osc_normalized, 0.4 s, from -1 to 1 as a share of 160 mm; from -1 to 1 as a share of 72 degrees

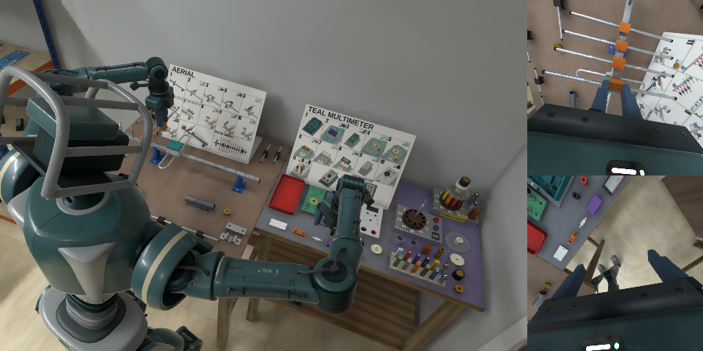R 459 -440 182, 0 0 -100, -39 -92 0, 110. L 539 278 206, 0 0 -100, 98 20 0, 23. Base. Camera -242 -517 1056, 64 30 -71, 52 -85 11

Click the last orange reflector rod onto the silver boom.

[0.000, 0.000, 0.000, 0.000, 0.000, 0.000, -1.00, 0.000, -0.001, -0.056, 0.000, 0.000, 0.000, 0.79, 0.000, 0.000, 0.000]
